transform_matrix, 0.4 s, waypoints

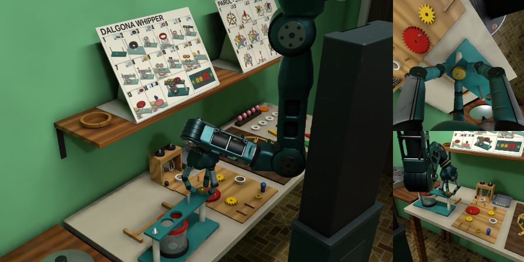R 296 83 941, 0 0 -100, -47 88 0, 38, tips 0 -27 152, 23 13 152, -25 14 152. Base. Camera -524 797 1698, 68 -57 -45, -64 -77 0
matrix: -0.882 -0.471 0.002 0.296 -0.471 0.882 0.001 0.083 -0.002 0.000 -1.000 0.941; gripper: 0.038; thumb: 0.000 -0.027 0.152; index: 0.023 0.013 0.152; middle: -0.025 0.014 0.152
base: 0.000 0.000 0.000

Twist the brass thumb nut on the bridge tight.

matrix: -0.770 -0.638 0.001 0.299 -0.638 0.770 -0.001 0.085 0.000 -0.001 -1.000 0.942; thumb: 0.000 -0.027 0.153; middle: -0.024 0.014 0.152
base: 0.001 0.000 0.000
